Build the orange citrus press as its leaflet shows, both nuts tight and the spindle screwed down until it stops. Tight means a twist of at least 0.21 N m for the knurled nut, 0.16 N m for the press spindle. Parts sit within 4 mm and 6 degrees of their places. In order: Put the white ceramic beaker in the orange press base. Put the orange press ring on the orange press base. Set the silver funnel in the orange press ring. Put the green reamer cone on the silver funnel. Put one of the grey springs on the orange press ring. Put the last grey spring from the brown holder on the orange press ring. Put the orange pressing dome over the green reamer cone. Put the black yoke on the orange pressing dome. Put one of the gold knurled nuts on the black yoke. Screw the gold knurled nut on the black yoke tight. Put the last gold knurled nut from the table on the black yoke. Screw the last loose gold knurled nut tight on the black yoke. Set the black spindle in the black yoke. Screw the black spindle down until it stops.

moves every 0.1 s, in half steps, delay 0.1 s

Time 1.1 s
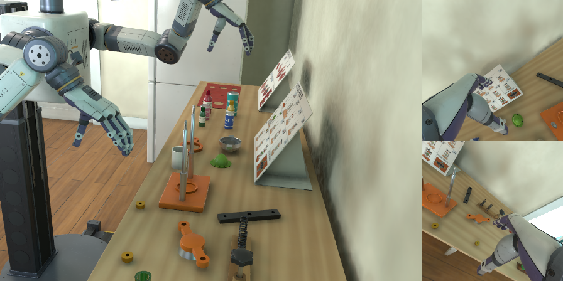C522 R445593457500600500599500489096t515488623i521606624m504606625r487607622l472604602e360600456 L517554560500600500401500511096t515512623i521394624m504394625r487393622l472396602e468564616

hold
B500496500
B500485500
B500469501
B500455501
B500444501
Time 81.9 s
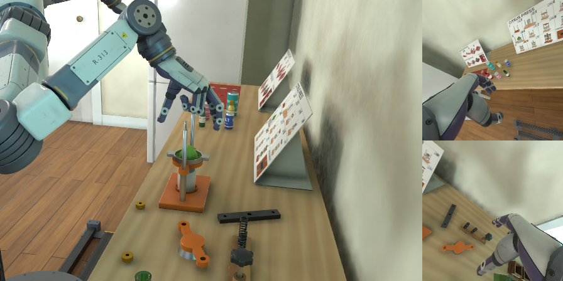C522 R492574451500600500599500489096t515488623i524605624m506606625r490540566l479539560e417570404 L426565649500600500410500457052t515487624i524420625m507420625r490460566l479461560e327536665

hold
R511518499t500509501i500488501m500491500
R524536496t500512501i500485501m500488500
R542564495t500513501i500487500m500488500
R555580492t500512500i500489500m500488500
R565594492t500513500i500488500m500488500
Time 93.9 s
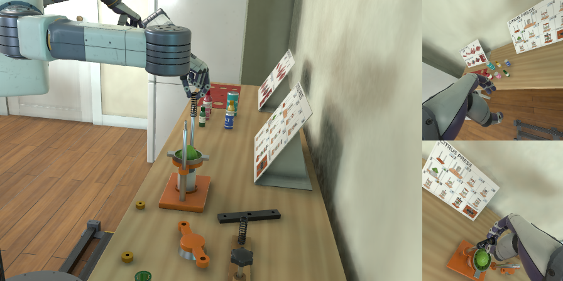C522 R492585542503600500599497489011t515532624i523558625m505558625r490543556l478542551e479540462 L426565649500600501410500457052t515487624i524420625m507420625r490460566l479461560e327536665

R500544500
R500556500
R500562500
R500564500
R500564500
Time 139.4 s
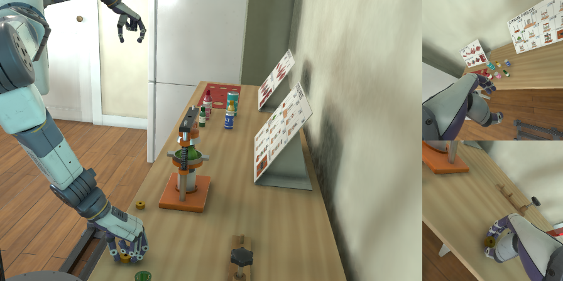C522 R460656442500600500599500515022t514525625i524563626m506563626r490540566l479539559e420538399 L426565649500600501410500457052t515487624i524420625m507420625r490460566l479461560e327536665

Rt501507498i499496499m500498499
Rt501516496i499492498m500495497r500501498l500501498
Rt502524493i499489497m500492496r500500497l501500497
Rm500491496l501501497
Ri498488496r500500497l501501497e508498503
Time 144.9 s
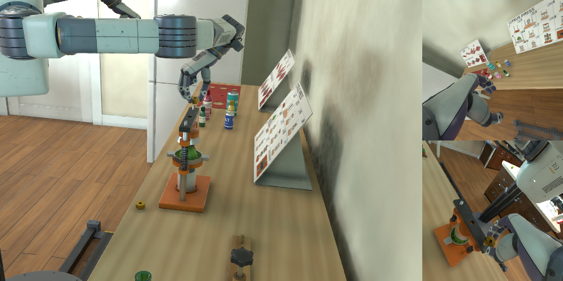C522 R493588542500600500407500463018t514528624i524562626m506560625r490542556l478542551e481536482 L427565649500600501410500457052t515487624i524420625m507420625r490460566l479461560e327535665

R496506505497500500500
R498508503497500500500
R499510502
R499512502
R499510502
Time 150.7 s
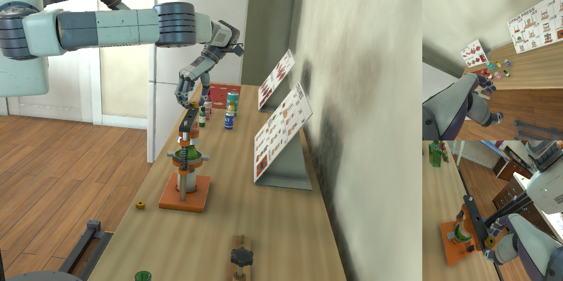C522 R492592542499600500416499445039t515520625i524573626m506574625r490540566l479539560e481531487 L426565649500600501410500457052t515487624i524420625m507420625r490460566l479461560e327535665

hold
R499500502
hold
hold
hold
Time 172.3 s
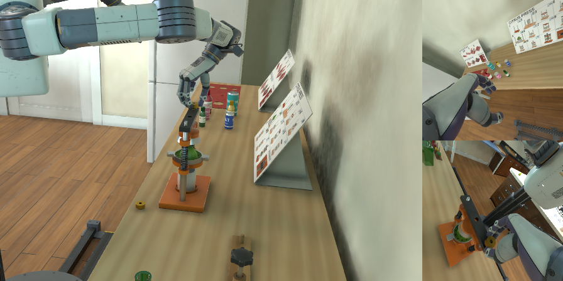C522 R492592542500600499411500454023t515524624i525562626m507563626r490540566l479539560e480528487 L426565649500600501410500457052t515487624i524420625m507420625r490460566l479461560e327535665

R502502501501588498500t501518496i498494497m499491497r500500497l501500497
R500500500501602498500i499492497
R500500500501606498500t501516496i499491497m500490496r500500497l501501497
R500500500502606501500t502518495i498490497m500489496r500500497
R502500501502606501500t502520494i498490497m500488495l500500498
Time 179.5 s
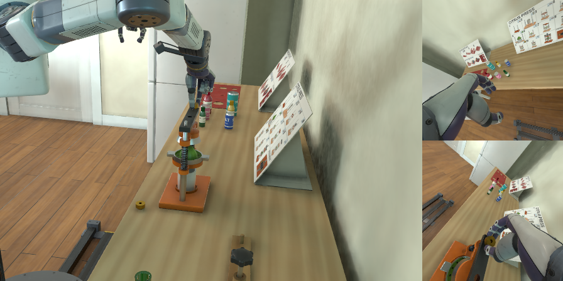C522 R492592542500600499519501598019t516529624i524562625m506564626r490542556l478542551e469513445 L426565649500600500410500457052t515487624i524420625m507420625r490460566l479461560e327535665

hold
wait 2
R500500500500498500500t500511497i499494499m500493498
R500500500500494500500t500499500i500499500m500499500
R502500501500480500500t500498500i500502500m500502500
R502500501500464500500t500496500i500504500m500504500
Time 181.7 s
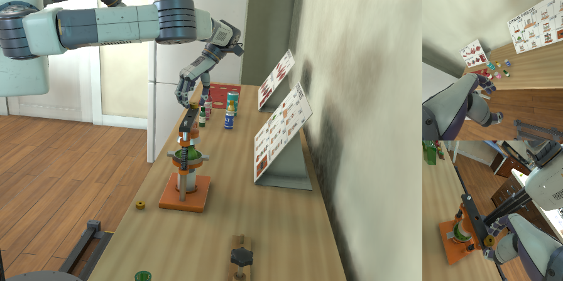C522 R493592543500600501416500446038t515521625i524573626m507574625r490540565l479539559e480528488 L427565649500600501410500457052t515487624i524420625m507420625r490460566l479461560e327535665

hold
R500500500
Rt500506500i499494500m500495500
R500500500500502500500
R500500500500504500500t500506500i500494500m500495500
Rt500505500i500494500m500495500
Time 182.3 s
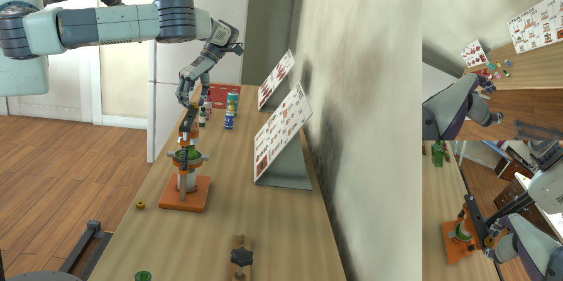C522 R492592543500600500417500444030t515525625i524569626m507570625r490540565l479539559e480528488 L426565649500600501410500457052t515487624i524420625m507420625r490460566l479461560e327535665

R500500500500506500500t500505500i500494500m500495500
R500500500500510500500t500505500i500499500m500495500
R500500500500522500500t500500499m500498500
R500500500500536500500t500509497i499494498m500497498
R500502500500556500500t501517495i498489497m499493497r500500498l500500498
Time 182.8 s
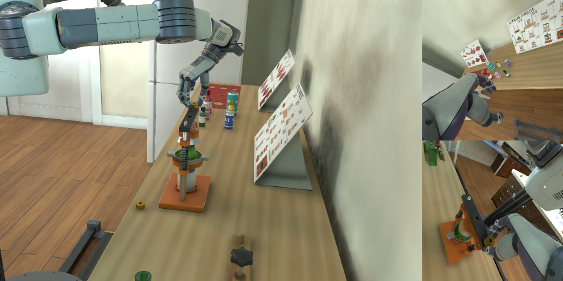C522 R492592542500600500413500451023t515528625i524566626m507565626r490540565l479539559e480528487 L426565649500600501410500457052t515487624i524420625m507420625r490460566l479461560e327535665

R500500500501578498500t502517495i498489497r500500497l501500497
R500500500501596498500
R500500500503604500500r500500497l501501497
R500500500502608501500t504516495m500496498r500500497
R500500500502608501500t504517495i498489497l500500498
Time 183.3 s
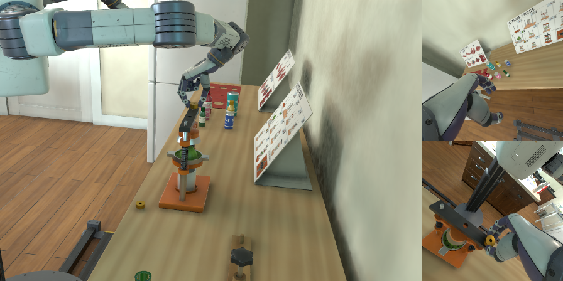C522 R493592542501600500401501512019t514530624i524565626m506563624r490540562l479539556e480529474 L427565649500600500410500457052t515487624i524420625m507420625r490460566l479461560e327535665

R500500500500606500500t504519494i498488496m500495498r500500497l500500498
R499498502500606500500t505522493i498486496m500493498l500500498
R499500502500608500500m500494498r500501497l500501498
R499500502501608498500t505517495i498489497m500496499l500501498
R500500500501608498500t505520493i498489496m500496498
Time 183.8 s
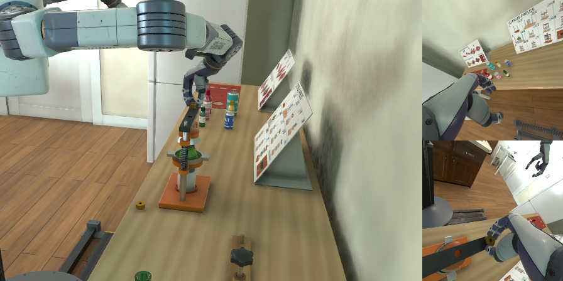C522 R493592542500600499445501583018t514530624i524564626m506562624r490540558l479540553e475527453 L427565649500600500410500457052t515487624i524420625m507420625r490460566l479461560e327535665

R499500502501606498500t505522493i498487496m500495498r500501499l500501499
R499498502502592501500t505523492m500494498
R498498503502556501500r499502499l500501499
Rt507523492
hold
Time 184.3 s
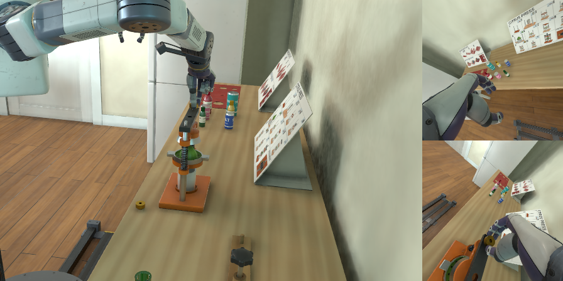C522 R493592542499600500517500599018t513530624i525563626m506562625r490541556l478541551e469515445 L427565649500600501410500457052t515487624i524420625m507420625r490460566l479461560e327535665

hold
hold
R499500502500500500500
hold
Rt509523492i497487495m500494497r500501500
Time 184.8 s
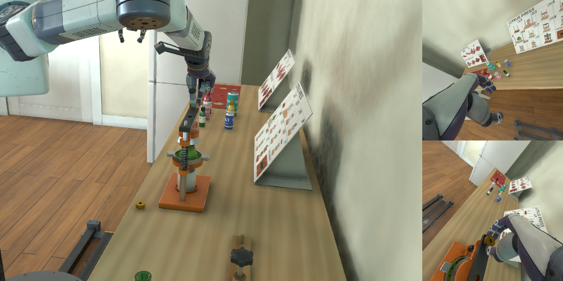C522 R493592542499600500519500598018t513530624i525563626m506562625r490542556l478542551e469514445 L427565649500600501410500457052t515487624i524420625m507420625r490460566l479461560e327535665

hold
Rt508520493i497489496m500495497
R498498503498498499500t502509498i499495499m500498500
R498498503497494498500t499499500i501500500m500501500r500499500
R498498503497482498500t499497500i501502500m500503501
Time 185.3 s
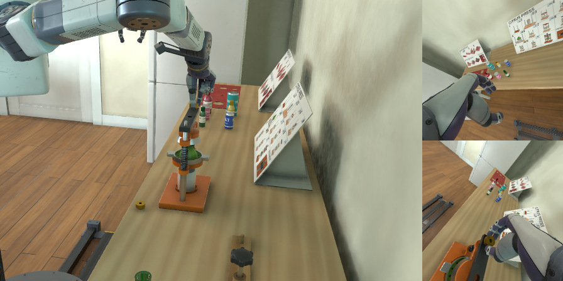C522 R493592542499600500519500598019t514529624i524564626m506562624r490543556l478542551e469514445 L427565649500600501410500457052t515487624i524420625m507420625r490460566l479461560e327535665

R500500503498468499500t499496500i501504500m500505500
R502502501498442499500t501492500i500510500m500511501r500499502l500499503e517562498
R503502500500418500500t502492500i499508500r500498506
R502504497500396500500t502495500m500505501l501498506
R501502498500386500500t501499500m500501500l500499504
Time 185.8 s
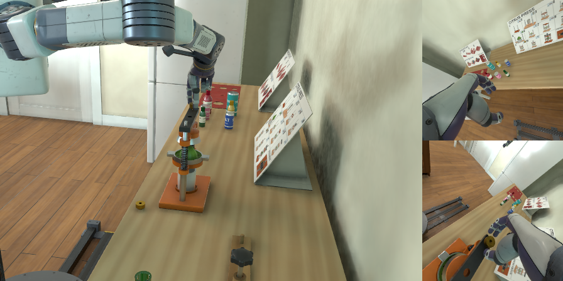C522 R493592542500600499478501597039t514520625i524573626m506573625r490541560l478540553e472523446 L426565649500600501410500457052t515487624i524420625m507420625r490460566l479461560e327535665

R500502500500378500500r500500502l500500503
R500500503500378500500r500500502l500500502
R500500503499376502500i500499500r500500502
R502500501497376500500r500500502l501500502e523500617
R500500500497376500500r500500502
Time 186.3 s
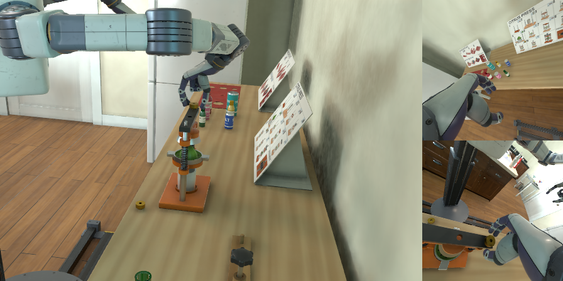C522 R493592542500600500407500536039t515520625i524573626m506573625r490540564l478539558e479532464 L426565649500600501410500457052t515487624i524420625m507420625r490460566l479461560e327535665

R500500500497376498500r500500502l501500501e507486605
R498500499497390498500
R500500500497408498500e498484564
R501500498496440499500
R501500498496470499500e496482525
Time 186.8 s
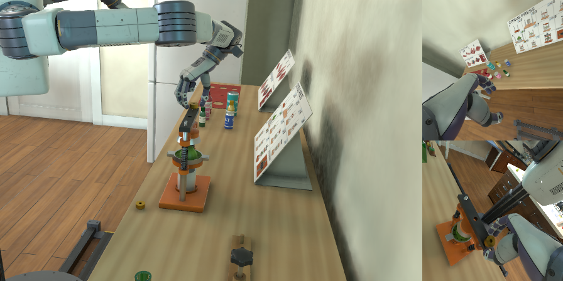C522 R492593542500600501413501451039t515520625i524573626m506573625r490540566l479540559e481530485 L426565649500600501410500457052t515487624i524420625m507420625r490460566l479461560e327535665

R501500498498492499500
hold
hold
Rt500506500i500494500m500495500
hold
R500500500500502500500i500494500m500495500
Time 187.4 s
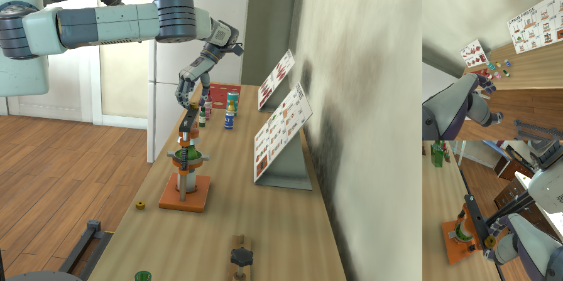C522 R493592542501600500417501445037t515521625i524572626m506573625r490540566l479540559e480528488 L426565649500600501410500457052t515487624i524420625m507420625r490460566l479461560e327535665

R500500500500504500500t500505500i500494500m500495500
R500500500500506500500t500505500i500494500m500495500
R500500500500510500500t500505500i500494500m500495500
R500500500500518500500t501500500i500499500m500495500
R500500500500532500500t501503499i500496499m500499499
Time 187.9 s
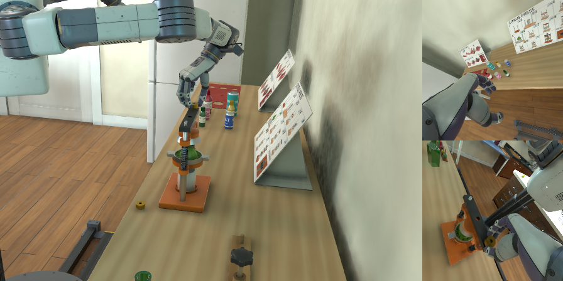C522 R493592542501600500415501448022t515527625i524564626m506565626r490540566l479540559e480528488 L426565649500600501410500457052t515487624i524420625m507420625r490460566l479461560e327535665

R500502500500550500500t501512497i499492498m500496498r500500499l500500499
R500502500501574498500t502519494i498489496m500493496r500500497l500500497
R500500500501594498500i498490497m500493497
R500500500503606500500i498490497r500500497
R500500500503606500500t504518495i498489497m500493498r500500497l501501498
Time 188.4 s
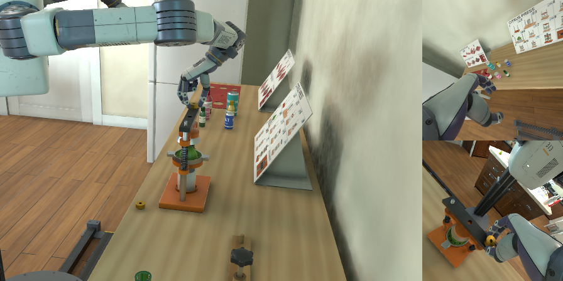C522 R493593542502600499400502491019t513529624i524563626m506563625r490540563l479540557e480529479 L427565649500600500410500457052t515487624i524420625m507420625r490460566l479461560e327535665

R500500500503606500500t504520494i498488496m500492497l501501498
R500500500501606498500t505522493i498487496m500491497r500500497l501501498
R500500500501606498500t505524492i497486495m500490496r500500497l500500498
R498500499501606498500l500500498
R500500497503608500500m499491496r500501497l500500498
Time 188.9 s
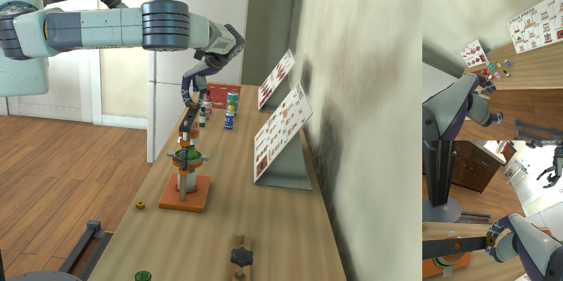C522 R493593542501600498429502570019t514529624i525563626m506562625r490540560l479541554e477528458 L426565649500600500410500457052t515487624i524420625m507420625r490460566l479461560e327535665

R500500497503608500500
R500500500501606498500
R500500500501594498500r500501499l500501499
R499498502501558498500
hold
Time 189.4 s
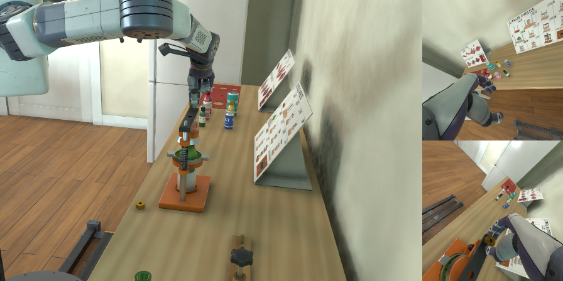C522 R493593542500600498506502600018t514529624i524563626m506562625r490541557l479541552e470518445 L426565649500600500410500457052t515487624i524420625m507420625r490460566l479461560e327535665

R499500502500506500500t504522493i498487496m500492497r499502499
hold
Rt505522493
Rt504517495i498489497m500494498
Rt505519494i498488496m500493497
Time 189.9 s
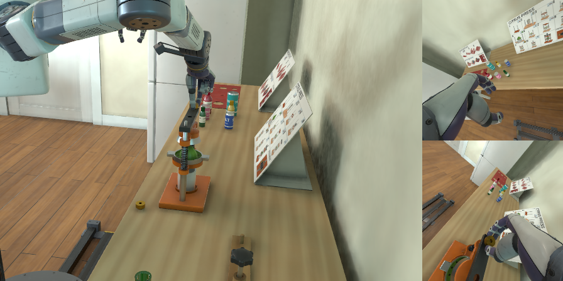C522 R493593542500600499517501598019t514529624i524563626m506562625r490543556l478542551e469514445 L427565649500600501410500457052t515487624i524420625m507420625r490460566l479461560e327535665

R500500500500498500500t503512497i499493498m500496499
R500498500500496500500t500502500i500499500m500499500
R500500500500490500500t500498500i500502500m500502500
R500500500500478500500t500497500i500504500m500504500
R500500500500456500500t500493499i500509499m500508499r500499501l500499501
R501500498500428500500t501491499i500510499m500510500r500499502l500498504e521568506
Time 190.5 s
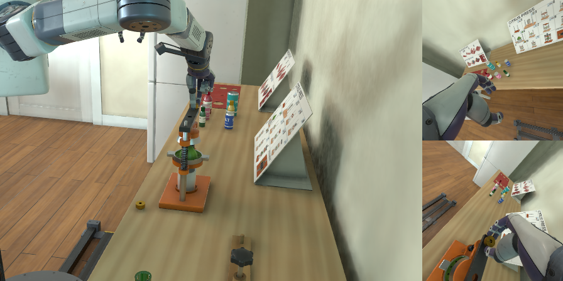C522 R492592542500600499511501599024t514526625i524565626m506564625r490543556l478542551e469516445 L426565649500600501410500457052t515487624i524420625m507420625r490460566l479461560e327535665

R501502498500404500500t501495500i500507499m500507500r500498506l500499503
R501502498500390503500i500502500r500499504l501498504
R502500501502380501500r500497504l501499504
R500500503502376501500t500501500m501500500r500498503l501499504
R499500502500376500500r500499503
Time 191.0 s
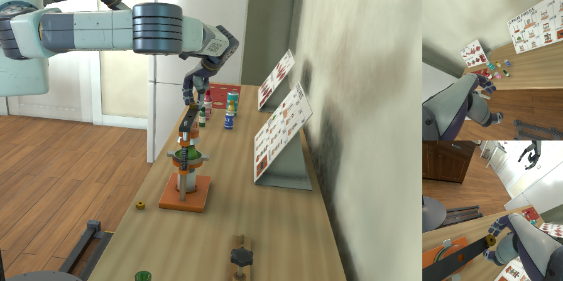C522 R493592542500600500441501580039t515520624i524574625m506573625r490540561l478539556e476529453 L427565649500600501410500457052t515487624i524420625m507420625r490460566l479461560e327535665

R500502500500378500500e527504615
R503500500498378499500r500501502l500500501
R503502500498378499500e511488610
R502500501497384498500
R499500502497400498500r500500501
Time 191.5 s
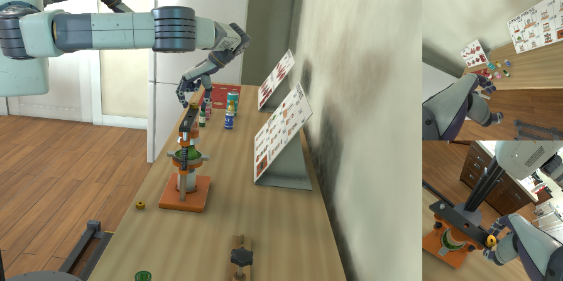C522 R493593542500600502400500494038t515520624i524573625m507573625r490540565l478539559e481531477 L427565649500600501410500457052t515487624i524420625m507420625r490460566l479461560e327535665

R499498502497424498500e498484554
R500498500497458498500
R503500500498484499500
hold
hold
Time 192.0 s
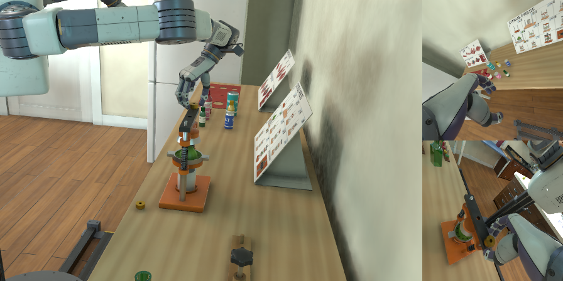C522 R493592542500600500417500444038t515520624i524573625m507573625r490540566l478539559e480529488 L426565649500600501410500457052t515487624i524420625m507420625r490460566l479461560e327535665

R500500500
hold
Rt500505500i500495500m500496500
hold
R498498499500502500500i500495500m500496500
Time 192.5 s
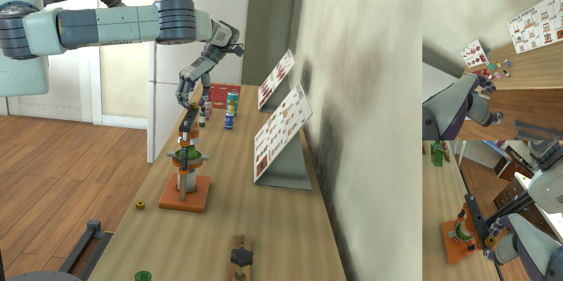C522 R493593542500600500417500444037t515521624i524573625m507573625r490540566l478539559e480529488 L426565649500600501410500457052t515487624i524420625m507420625r490460566l479461560e327535665

R498498499500504500500t500504500i500495500m500496500
R498498499500508500500t500504500i500495500m500496500
R498500499500510500500t500504500i500495500m500496500
R498500499500518500500t500499500i500494500m500496500
R498500499500534500500i500494500m500496500
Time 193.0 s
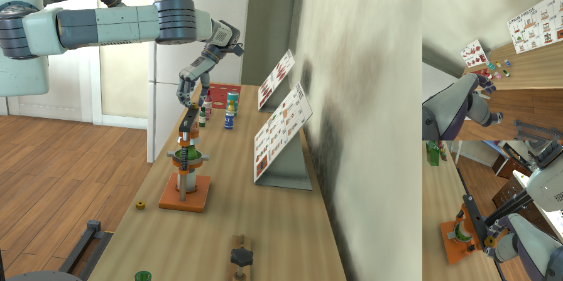C522 R493592542500600500415500448024t515526625i524564626m507566625r490540566l478539559e480529487 L426565649500600501410500457052t515487624i524420625m507420625r490460566l479461560e327535665

R500500500500554500500i499500500m500495501
R500500500500576500500t500502500i499499499m499500500
R502502501500596500500t501510498i499495498m499497498r500501499
R503502500500604500500t502518496i499489497m499493496r500500497l501501498
R501500498503606500500t503523493i498486496m500489495
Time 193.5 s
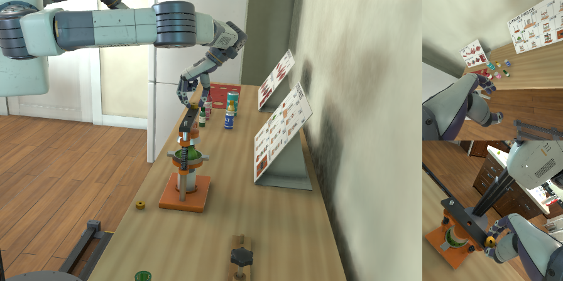C522 R492592542500600499400500493022t515526624i524562625m506564626r490540566l478539559e481530478 L426565649500600500410500457052t515487624i524420625m507420625r490460566l479461560e327535665

R500498500503606500500r500500497l501501497
R500500500500606500500t503522493i497486496m500489496r500500497
R501500498500608500500i497486495l500500498
R501500498500606500500t504522493r500500497l500500498
R501500498501606498500
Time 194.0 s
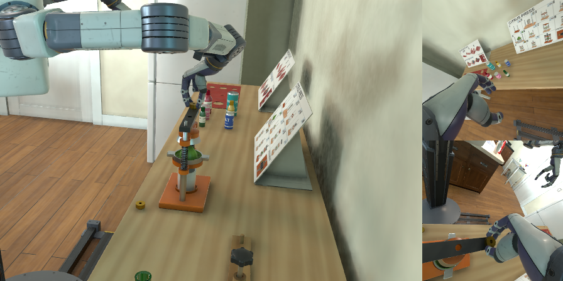C522 R492592542500600499430501572018t513529624i525560626m506563625r490540561l479540556e477529457 L426565649500600500410500457052t515487624i524420625m507420625r490460566l479461560e327535665

R501500498501608498500t505522493r500501497l500501498
R502500497501606498500
R501500498501592498500t505522493r500501498l500501498
R500500497501556498500
hold
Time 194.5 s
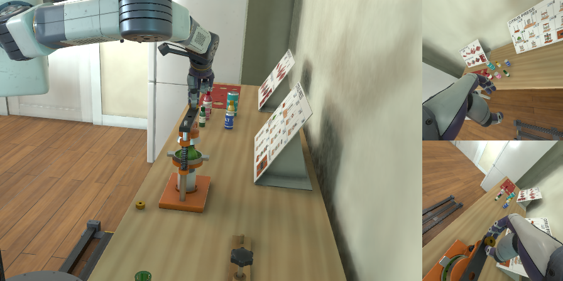C522 R492592542499600500507500600018t514529624i525560626m506563625r490541558l478541553e470519444 L426565649500600500410500457052t515487624i524420625m507420625r490460566l479461560e327535665

R500500497t505522493r500501499l500501498
hold
hold
R500500497498496499500t505518495i497489496m500491497r500501499
R500500497498492499500t502507499i499496499m500496499r499500500
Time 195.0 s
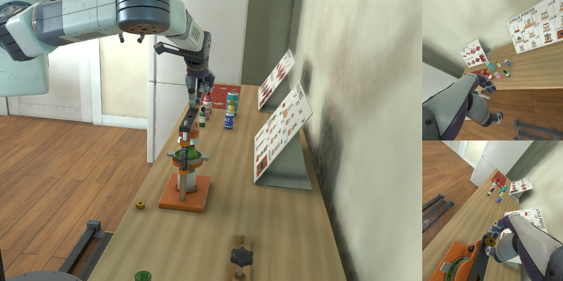C522 R492592542499600500517500598018t514529624i525560626m506563625r490542556l478542551e469517444 L427565649500600500410500457052t515487624i524420625m507420625r490460566l479461560e327535665

R500500497498480499500t500499500i500501500m500501500r500499500l500500501
R500500497497464500500t500497500i500503500m500503500r500499501
R500500497499436502500t499495500i500504500m500505500e518558506
R501502498500410500500t500490500i500513499m500510499r500499504l501498502
R503502500502392501500t500494500i499511499m500509499l500499502
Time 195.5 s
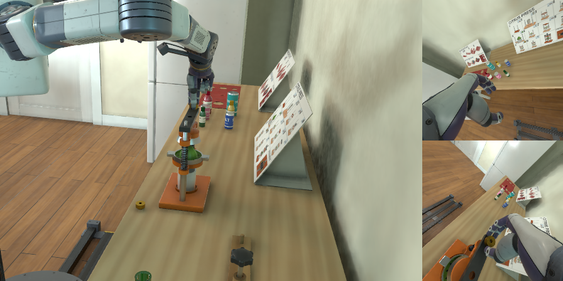C522 R492592542500600499495501600025t514526624i525564626m506567626r490541557l478542551e471522444 L426565649500600501410500457052t515487624i524420625m507420625r490460566l479461560e327535665

R502502504500382500500t501497500i499507500m500505500r500499507l501498505
R501500506500378500500i499501500m500500501l500499503
R499500504500378500500i499499500m500498500
R499500504499378502500r500500502l500500502
R500500503499376502500r500500502e520496620
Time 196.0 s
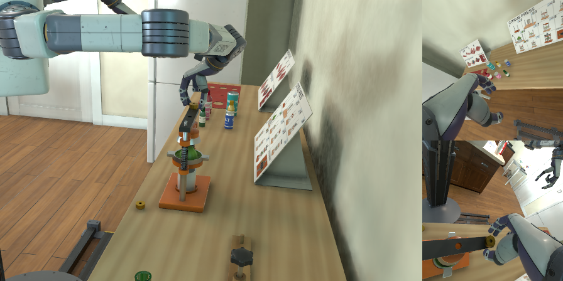C522 R493592542500600500418500557039t515520625i524574626m506574626r490540564l478540556e478532461 L427565649500600501410500457052t515487624i524420625m507420625r490460566l479461560e327535665

R499502502497378500500
R500500500498382499500l500500502
R500502500498394499500e500486578
R500500500498412499500e496474563
R503500500497448498500l501499501
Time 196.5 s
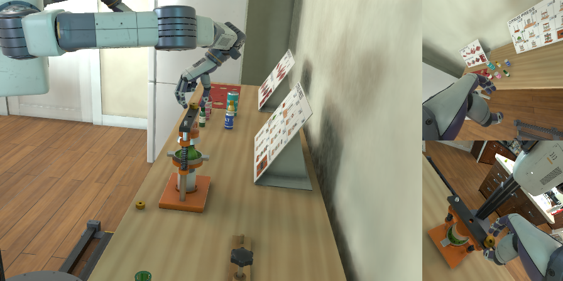C522 R492593542499600501406499465038t515520625i524573625m506573625r490540566l478540559e481531484 L427565649500600501410500457052t515487624i524420625m507420625r490460566l479461560e327535665

hold
R501500498498496499500
R501500498
hold
Rt500506500i500495500m500495500
